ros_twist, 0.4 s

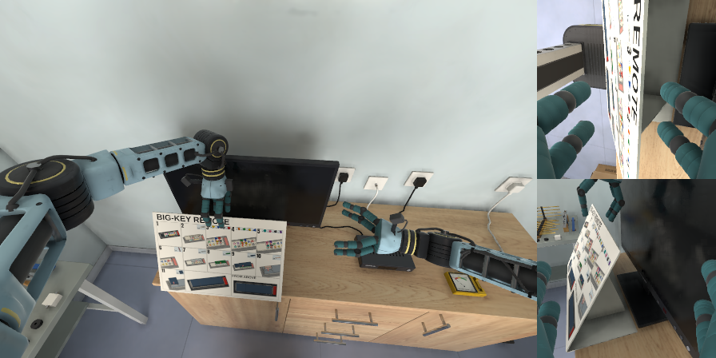R 475 -163 1109, 27 95 -17, 96 -28 0, 112, tips 19 -66 131, 19 66 131, -19 67 131, -19 -66 131. L 497 194 1085, -29 -1 -96, 96 1 -29, 53, tips 19 34 132, 19 -35 131, -19 -35 132, -19 35 131. Base. Head 6 46. Camera 136 7 1631, 69 7 -72, 10 -99 0

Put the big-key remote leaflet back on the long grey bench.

right_twist: {linear: {x: -0.001, y: 0.000, z: 0.000}, angular: {x: 0.00, y: 0.00, z: 0.00}}
right_gripper: {position: 0.112}
right_thumb: {thumb_x: 0.000, thumb_y: 0.000, thumb_z: 0.000}
right_index: {index_x: 0.000, index_y: 0.000, index_z: 0.000}
right_middle: {middle_x: 0.000, middle_y: 0.000, middle_z: 0.000}
right_ring: {ring_x: 0.000, ring_y: 0.000, ring_z: 0.000}
left_twist: {linear: {x: 0.000, y: 0.000, z: -0.002}, angular: {x: 0.00, y: 0.00, z: 0.00}}
left_gripper: {position: 0.041}
left_thumb: {thumb_x: 0.000, thumb_y: -0.010, thumb_z: -0.003}
left_index: {index_x: 0.000, index_y: 0.007, index_z: -0.003}
left_middle: {middle_x: 0.000, middle_y: 0.014, middle_z: -0.003}
left_ring: {ring_x: 0.000, ring_y: -0.015, ring_z: -0.003}
cmd_vel: {linear: {x: 0.000, y: 0.000}, angular: {z: 0.000}}
head: {pan: 0.00, tilt: 0.00}
